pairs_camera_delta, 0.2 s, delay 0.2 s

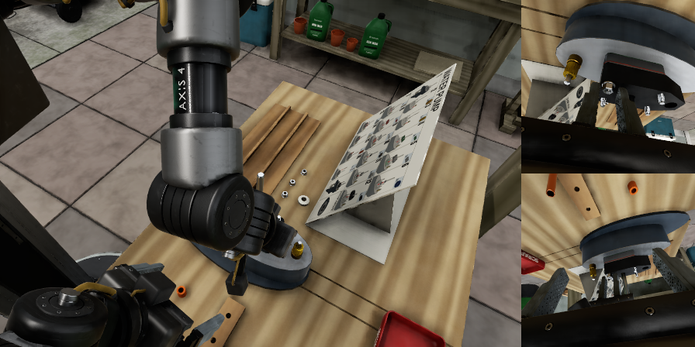R -110 175 465, 31 15 94, -80 -49 35, 110. L 14 106 589, 19 25 95, -86 -42 28, 22. Base. Camera 1468, 5 -63 -77

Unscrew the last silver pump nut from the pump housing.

R: position x=+0 y=+0 z=+0 | L: position x=+0 y=+0 z=+0 rotation rx=+0.0 ry=-0.3 rz=-0.4 grip=-22 | base forward=+0 left=+0 turn_left=+0.0
